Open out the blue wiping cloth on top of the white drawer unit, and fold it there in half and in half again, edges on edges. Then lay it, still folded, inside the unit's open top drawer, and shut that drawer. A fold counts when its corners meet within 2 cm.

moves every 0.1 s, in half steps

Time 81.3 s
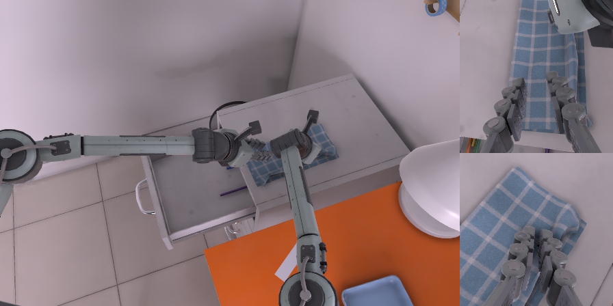C558 R557707380543578544572500430006e530646270 L521696373559571540557499418025e407627326

R506500492
hold
hold
R498498500
R500482500
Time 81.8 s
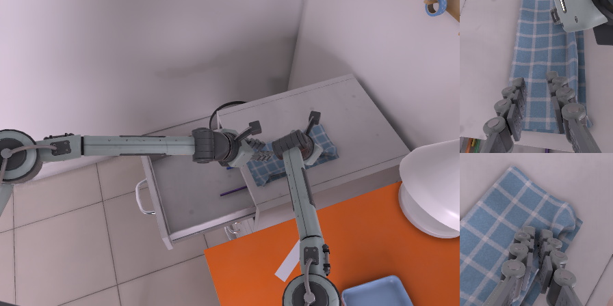C558 R558707380543579544571500430006e531645269 L521696373559571540557499418025e407627326

R508468500502502498500
R544472487506502494500
R580488473508504492500
R587512472
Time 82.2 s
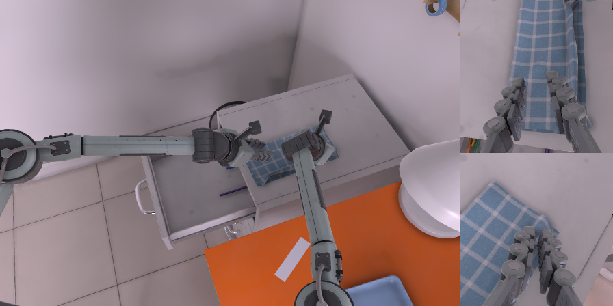C558 R564702378546576546571500429006e536643265 L521696373559571540557499418025e407627326

R564528481502500498500
R534530493
R508520500
R492510506
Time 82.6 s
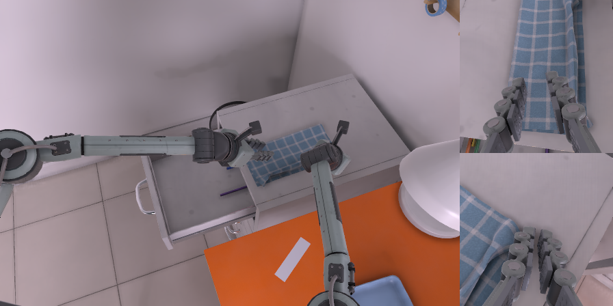C558 R576707375547574547570500429006e538646263 L521696373559571540557499418025e407627326

R488504510
R488500514
R486498516
R486500514
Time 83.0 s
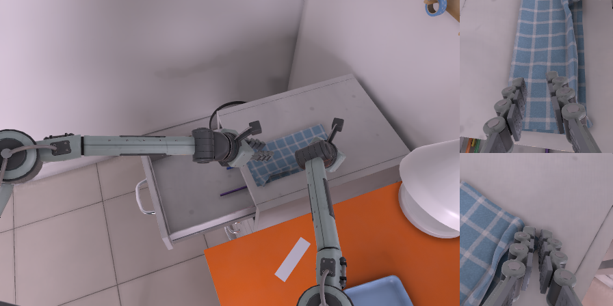C558 R573708378548574547570500429006e535647265 L521696373559571540557499418025e407627326

R486502512
R490504510
R494506506
hold
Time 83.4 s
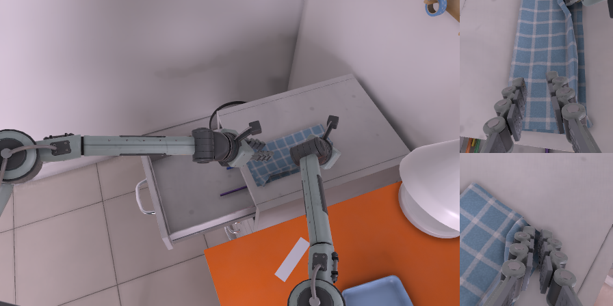C558 R571708379548574547570500429006e533648267 L521696373559571540557499418025e407627326

R500498500
R498476496
R490456494e508464494
R462456491496498504500
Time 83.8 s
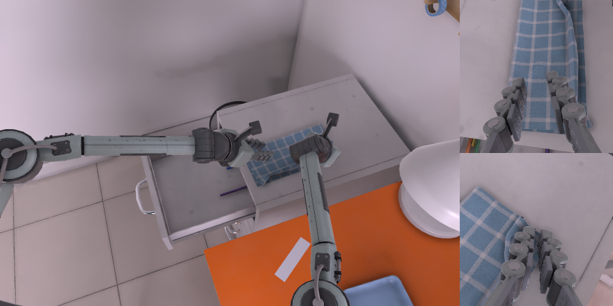C558 R569704379548574547570500429006e534645266 L521696373559571540557499418025e407627326

R438474489492496508500
R454490493
R484496498
hold
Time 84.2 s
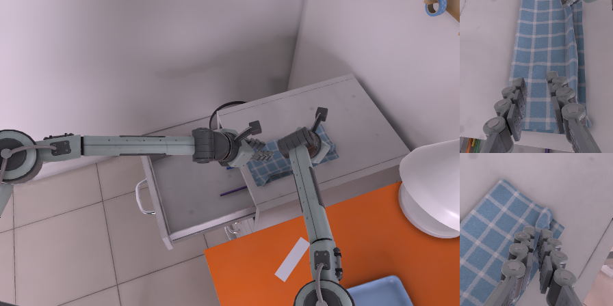C558 R561700378544577545571500430006e534640266 L521696373559571540557499418025e407627326

hold
R494516500494502504524
R490532500492504508500
R490536500494502506500
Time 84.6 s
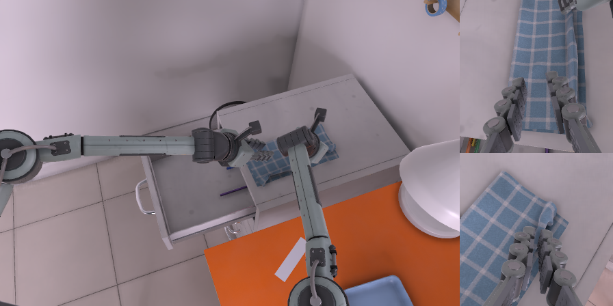C558 R560704378543580542570500429006e532643268 L521696373559571540557499418025e407627326

R496530498
R500518498500500500500
R502506500
hold
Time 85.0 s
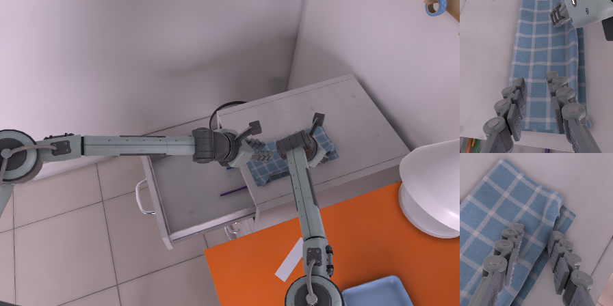C558 R559708377542581541570500429030e531645268 L521696373559571540557499418025e407627326

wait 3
R500500500500500500490
R500500500500500500490
R500500500500500500490
hold
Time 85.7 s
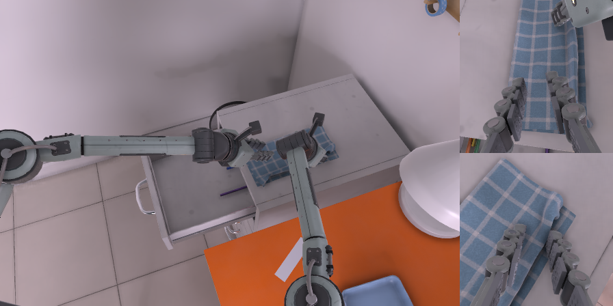C558 R559708377542581541570500429021e531645268 L521696373559571540557499418025e407627326

R500500500500500500490
R500500500500500500490
R500500500500500500485
hold
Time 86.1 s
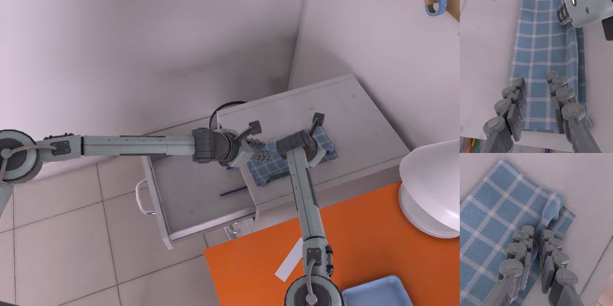C558 R559708377542581541570500429005e531645268 L521696373559571540557499418025e407627326

hold
hold
hold
hold
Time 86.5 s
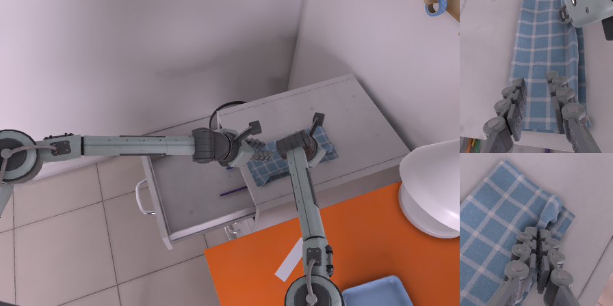C558 R559708377542581541570500429001e531645268 L521696373559571540557499418025e407627326

R502498498
R504492494
R508492492
R508498492
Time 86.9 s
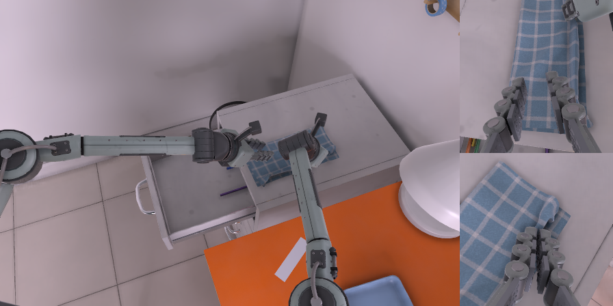C558 R560706376542581541570500429001e533644267 L521696373559571540557499418025e407627326

R504504494
R502504498
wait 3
R500500500500500500510
R500500500500500500507
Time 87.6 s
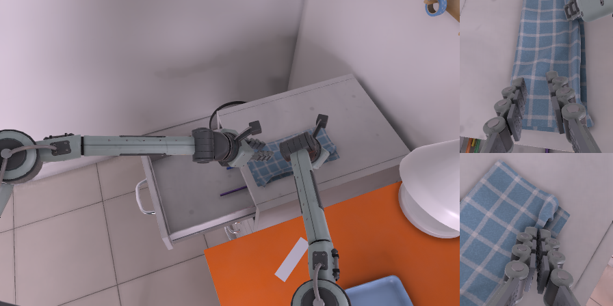C558 R561707376542581541570500429001e534644267 L521696373559571540557499418025e407627326

hold
hold
hold
hold
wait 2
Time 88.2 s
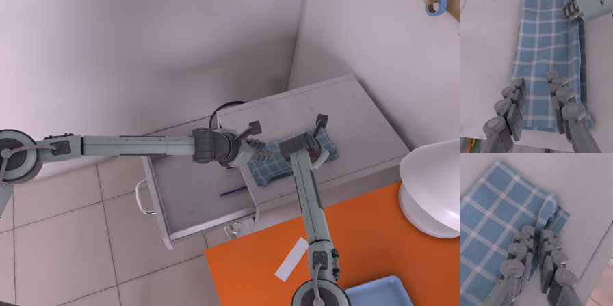C558 R561707376542581541570500429007e534644266 L521696373559571540557499418025e407627326

R502486502502500498500
R504464506504500496500
R514462522506502492500
R529482549510504490500
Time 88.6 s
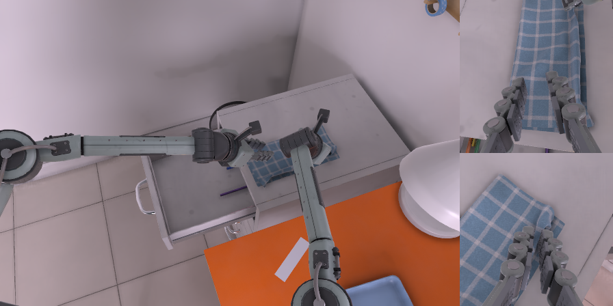C558 R562701378545578543570500428007e532642267 L521695373559570540557499418025e407627326

R531506549510502490500
R524520520
R518520498
R514522490
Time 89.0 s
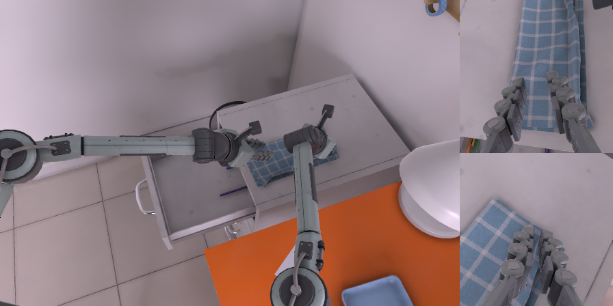C558 R568704383548574546569500428007e527647272 L521696373559571540557499418025e407627326

R512520490
R512516490
R510512494
R506510496
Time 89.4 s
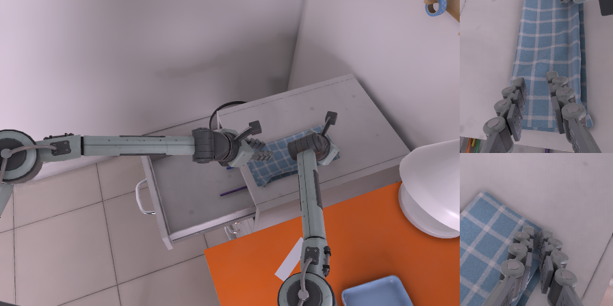C558 R570708382549574546569500428007e529648270 L521696373559571540557499418025e407627326

R504508496
hold
R498492498
R494472498
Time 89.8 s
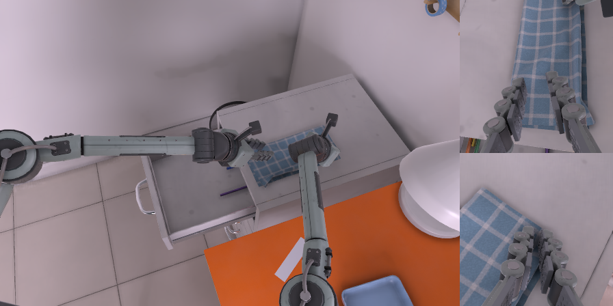C558 R571708381549574546569500428007e530648269 L521696373559571540557499418025e407627326

R474464492498498502500
R442472477494496506500
R440488475492494508500
R468496487
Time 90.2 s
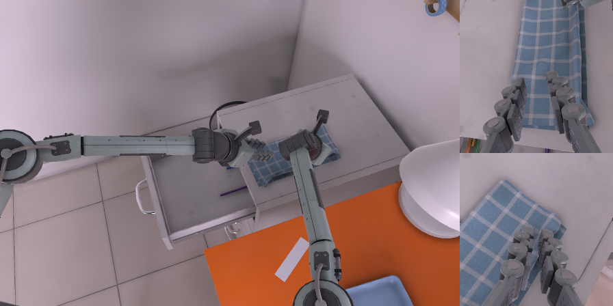C558 R561702377545577545571500430007e534642266 L521696373559571540557499418025e407627326

hold
hold
hold
R524502502504512496513 L506516474500506500503
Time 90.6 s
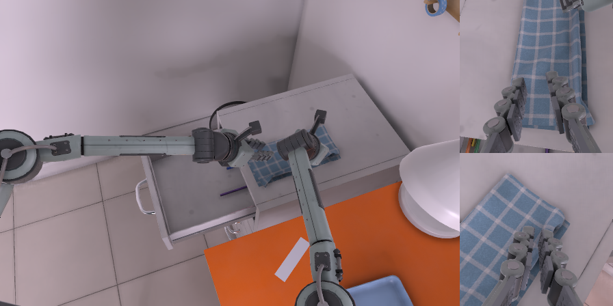C558 R560702377544578545571500430007e534641265 L521696373559571540557499418025e407627326

R548504507506522494500 L513534450500510500500
R550510507506522494500 L513542448500508500500
R540516507504518494500 L509538460500506500500
R526522504502512496500 L504536474
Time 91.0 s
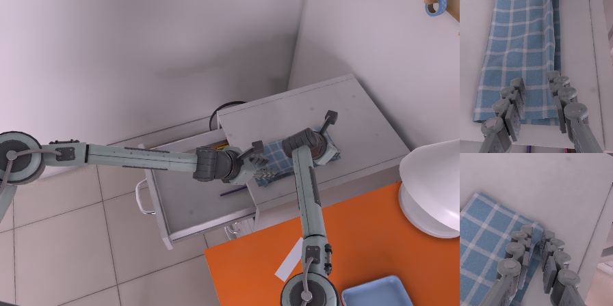C558 R570704378554574540560500420017e529646270 L523703363561570536552500414028e408628326

R514526502502506498500 L502534484500502500500e510506498
R506518502 L502520492500502500500e506502498
R502506502 Le502502500
R500500500
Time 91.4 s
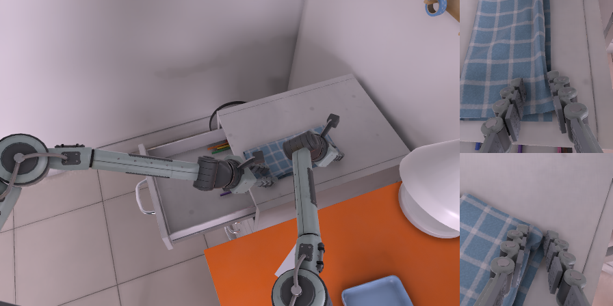C558 R572708379555573539558500418020e527649271 L523708361561570536551500414028e410629326

hold
hold
R500500500500500500480 L500500502500500500490
L500500502500500500490
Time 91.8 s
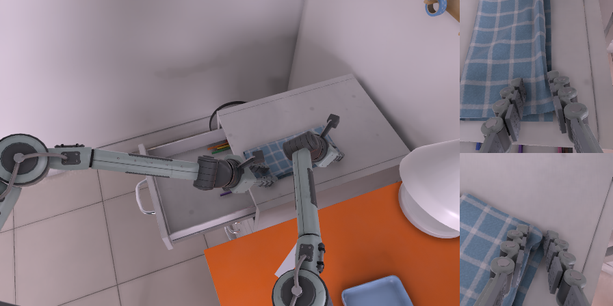C558 R572708379556573539558500418020e528648271 L523708361561571536551500414028e410629326

L500500500500500500490
hold
L500500500500500500490
L500500500500500500491
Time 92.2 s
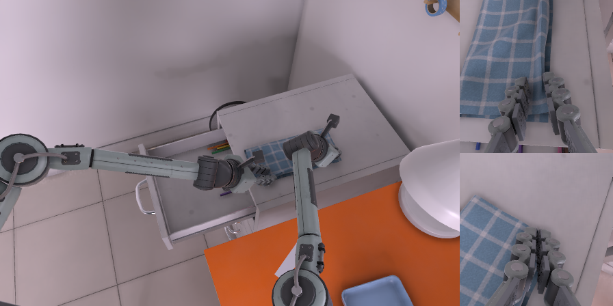C558 R572708379556573539558500418002e528648271 L523708361561571536551500414018e410629326

L500500500500500500482
hold
hold
hold
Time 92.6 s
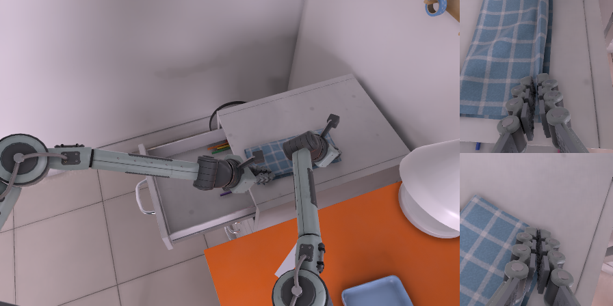C558 R572708379556573539558500418002e528648271 L523708361561570536551500414002e410629326

hold
hold
R502500500
R506494498 L496494502
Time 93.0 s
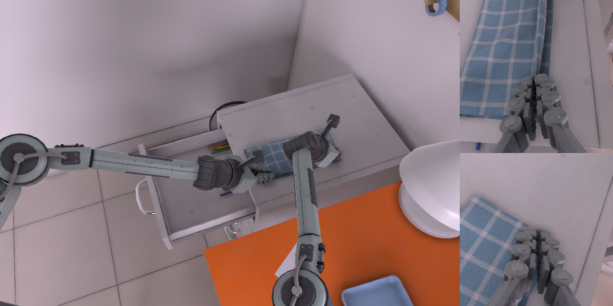C558 R572708379555573539558500418002e528648271 L523708361561571536551500414001e410629326

R510490496 L494490504
R514492496 L492490504
R514498496 L492498502
R512502496
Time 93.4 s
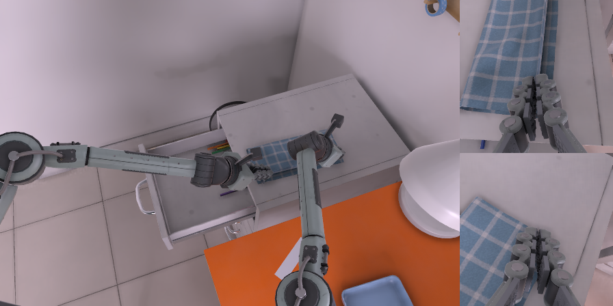C558 R574707378555574539558500419002e529648270 L522706362562570536550499414001e408628326

hold
hold
hold
R506478498 L498490500
R504462496 L502480500
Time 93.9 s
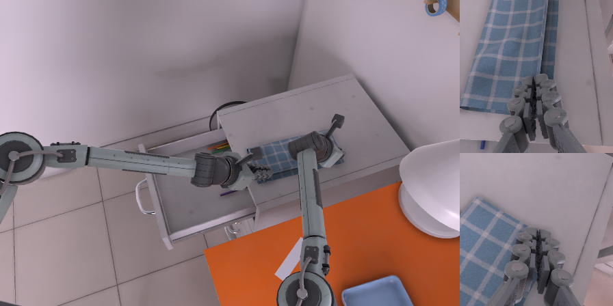C558 R574705378555574539558500419002e529647270 L523705362562570536550499414001e408628326

R508470488500500498500 L500482498
R510496482 L500496496
R510518484 L500512496
R508526486 L500518496
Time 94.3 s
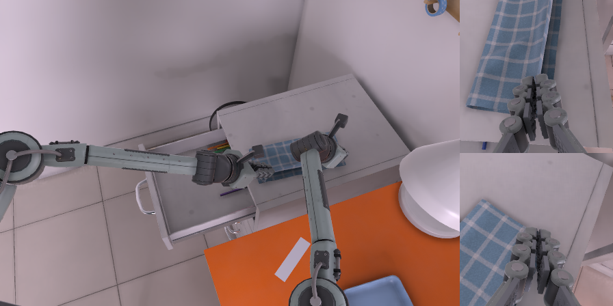C558 R575703375555573540558500419002e533644267 L523704361562570536551500414001e408627326

R506520492 L498514496
L498506498
hold
hold
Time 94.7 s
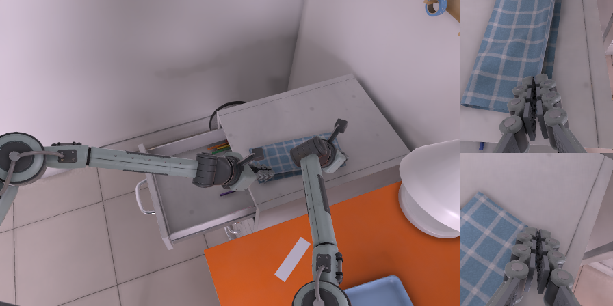C558 R575706374555573539558500419002e534645266 L523705361562570536550499414001e409628326

R504506500500500500510 L498508502500500502522
R504510500500500500507 L496512504
R504508500
R502498500 L496498502
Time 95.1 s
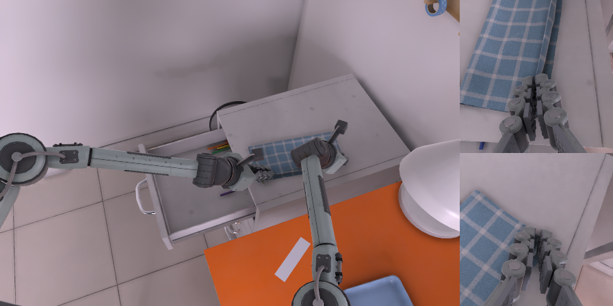C558 R576707373555574539558500419010e534646266 L523707362561571536551500414004e409629326

R492476500502492500500 L498472500
R484456504502486500500 L496448504500498500500e490468494
R484468516500490500500 L490436522500494500500
R484496526 L481442544500490500500
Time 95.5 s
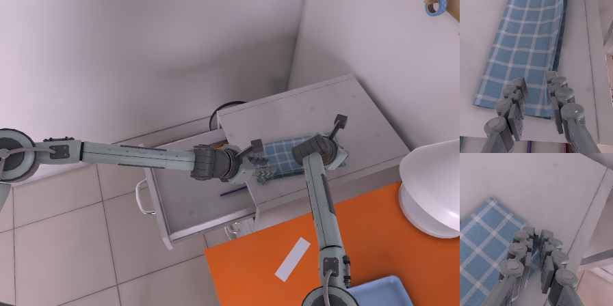C558 R573701375553573543563500423008e536643265 L522697364560570537552500415024e407624325

R494518516 L479464550500490500500
R506520500 L483482542500494500500
R514518490 L492494524
R512518488
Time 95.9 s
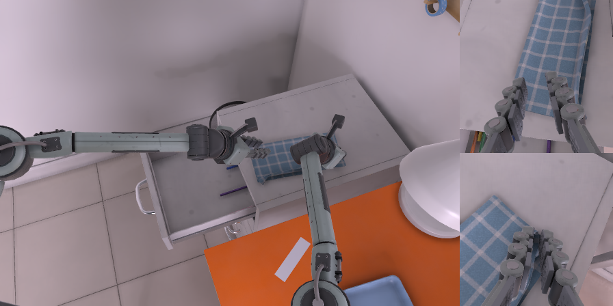C558 R574705376552573543563500423008e534645266 L518692372559571540556500417024e404624326

R510516488
R508514490
R506512492
R506510494 L500500500
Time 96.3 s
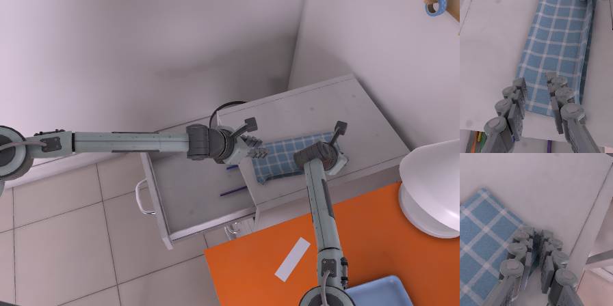C558 R576708374552573543563500423008e536646264 L518692372559571540556500417024e404624326

hold
R500500498
R494482498
R486464498498498500500e502470494
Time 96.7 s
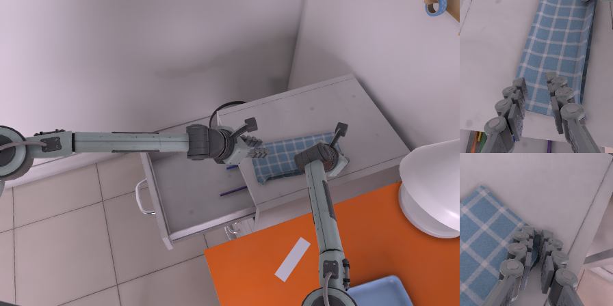C558 R576707373553573543563500423008e537645264 L518692372559571540556500417024e404624326

R454464491494488504500
R430478483492480510500
R448492487494484508500
hold
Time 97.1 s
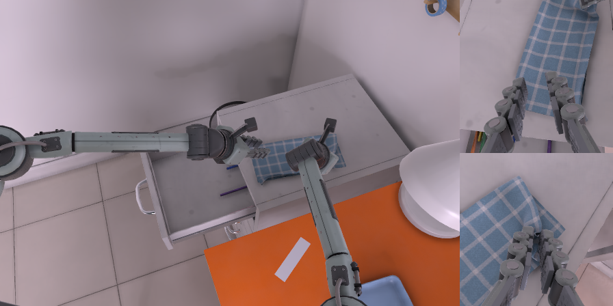C558 R565702371545577545571500429008e540639260 L518692372559571540556500417024e404624326

R498502500498500502500
hold
hold
hold
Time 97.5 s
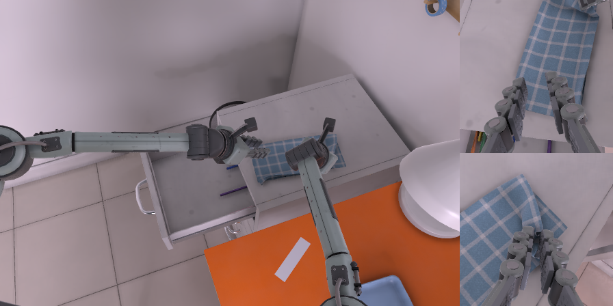C558 R564702371544578545571500430008e540639260 L518692372559571540556500417024e404624326

R526500502502506498500
R550502503506512494500
R554510501506514492500
R546518501506512494500
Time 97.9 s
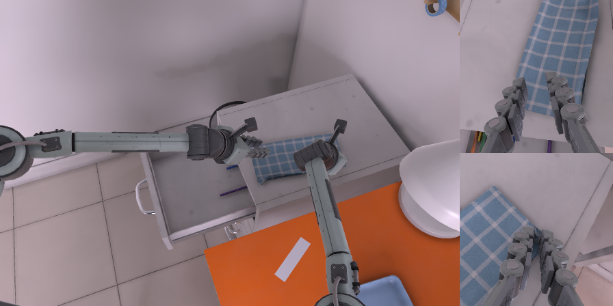C558 R574703371551574543565500424008e539641261 L518692372559571540556500417024e404624326

R530524501504508496500
R518526500
R506516500
hold
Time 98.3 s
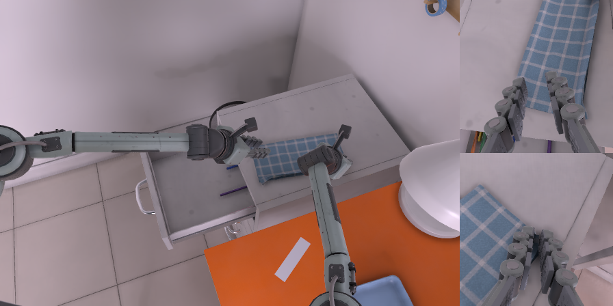C558 R577708371553573543563500423008e539645262 L518692372559571540556500417024e404624326

hold
hold
hold
R500500500500500500518
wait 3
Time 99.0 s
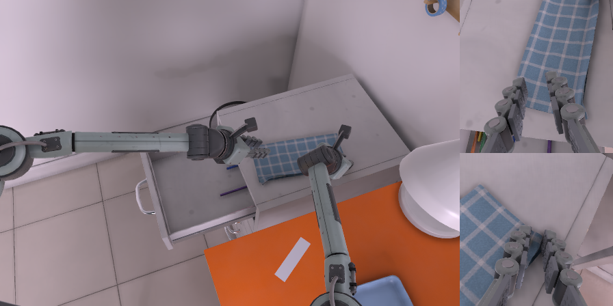C558 R577707371553573543563500423020e539644262 L518692372559571540556500417024e404624326

hold
hold
R498496500
R494480500500498500500
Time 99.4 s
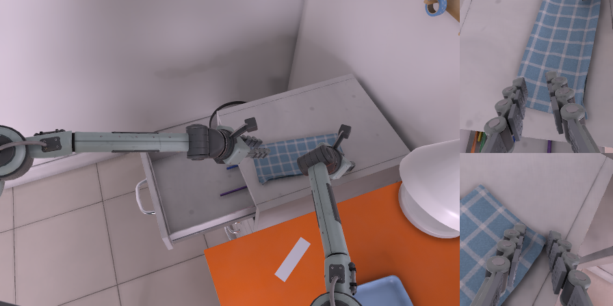C558 R577707371553573543564500423026e539644262 L518692372559571540556500417024e404624326

R490464500
R482464498498494502500
R474470498496490504500
R466478493496488506500
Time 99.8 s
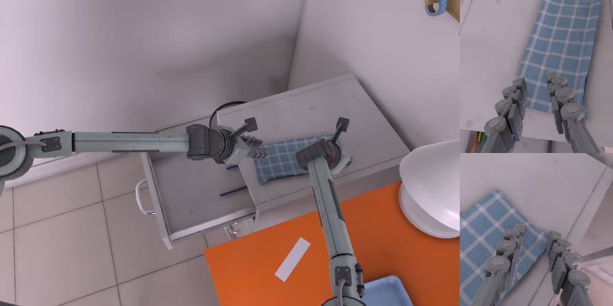C558 R572699371549575545568500426026e540640260 L518692372559571540556500417024e404624326

R462484493496488506500
R474492498496492504500
hold
hold
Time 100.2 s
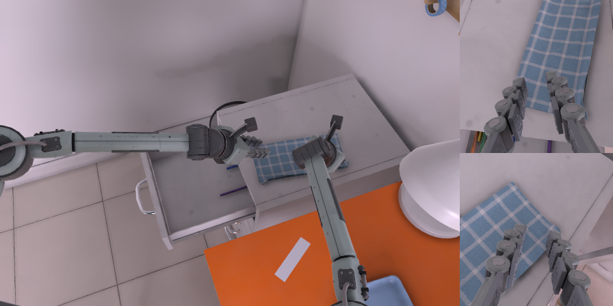C558 R568698370545577545571500430026e542638258 L518692372559571540556500417024e404624326

hold
R500500500500500500540 L520526502500502500500
R500500500500500500540 L538552505498506502500
R500502500500500500540 L538564503498506502500
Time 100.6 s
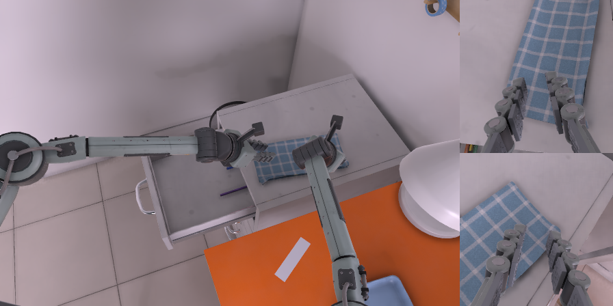C558 R568698370545577545571500430026e542638258 L523699373559572537554500416024e408629326

R500500500500500500540 L530556503500504500500
R500498500500500500540 L520546500500504500500
R500500500500500500535 L508540500
L486524496500496500500
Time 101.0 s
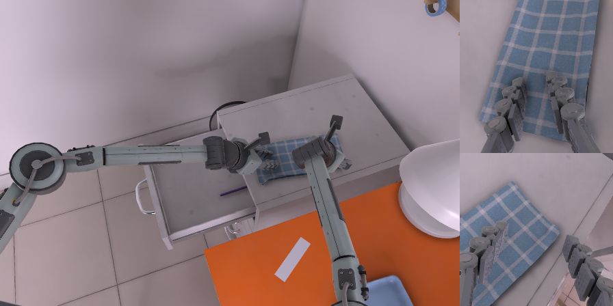C558 R568698370545577545571500430065e542638258 L527708373559572536552499415024e413637326

L468506491500490500500e484468500
L458506489500488502500
L456506489500488502500e470480505
L454506489498488500500e462494511
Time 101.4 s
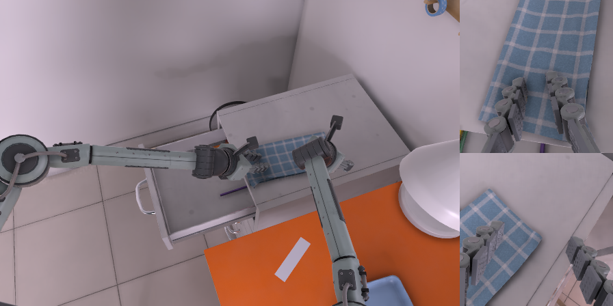C558 R568698370545577546571500430074e542638258 L518708371556571542560500420024e409631327

L458500489498490500500e464492509
L474472494500494502500
L490446498
L500454498
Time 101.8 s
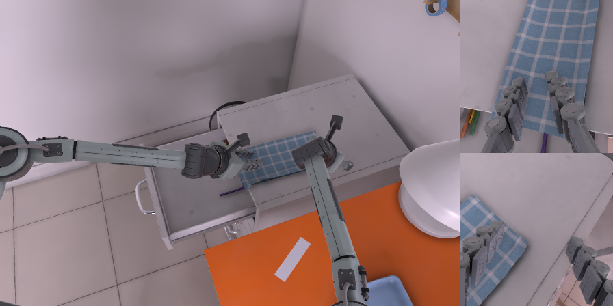C558 R568698370545577546571500430074e542638258 L513701370555571544563500422024e402627327

R500500500
hold
hold
L506518504
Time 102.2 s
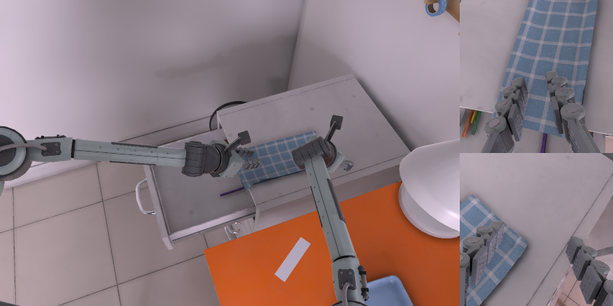C558 R568698370545577546571500430074e542638258 L513701370554572544563500422024e402626327

L510538506
L508544504
L502532500
L492516496
